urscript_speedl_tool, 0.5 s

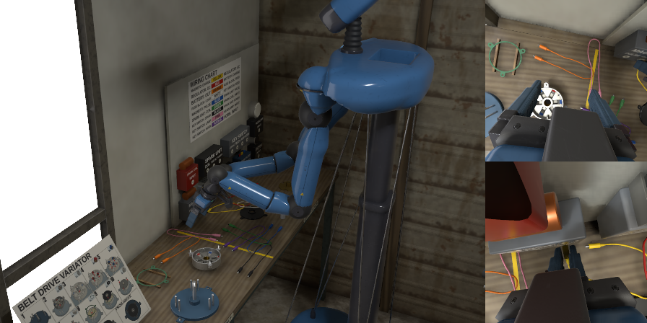R -169 1198 2161, -45 87 22, 43 -1 90, 16. L -172 1087 1881, -38 91 19, 44 0 90, 94. Base. Camera 1256, 0 41 91, 100 -1 0

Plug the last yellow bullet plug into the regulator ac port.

speedl(in_tool([-0.002, 0.000, -0.007, -0.01, -0.01, 0.00]), a=5) # right
rq_move(185) # right
speedl(in_tool([0.000, 0.000, 0.000, 0.00, 0.00, 0.00]), a=5) # left
rq_move(0) # left
set_base([0.000, 0.000, 0.000])
